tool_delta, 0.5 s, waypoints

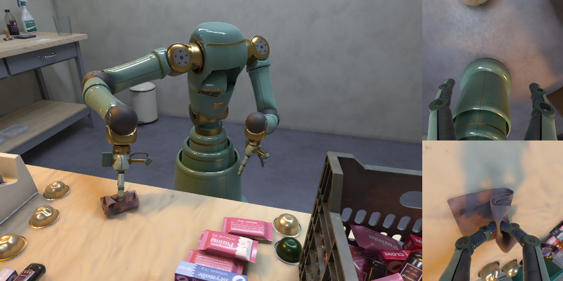R -200 404 473, -3 90 -43, 33 -40 -85, 0, tips 0 1 95, 0 11 96. L 142 522 756, 0 100 0, -86 0 -51, 83, tips 0 50 96, 0 -49 97. Camera 1165, 0 48 88, 100 -1 0

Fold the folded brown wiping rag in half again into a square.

R500496498t500517488i500473483 L500500500500500500500
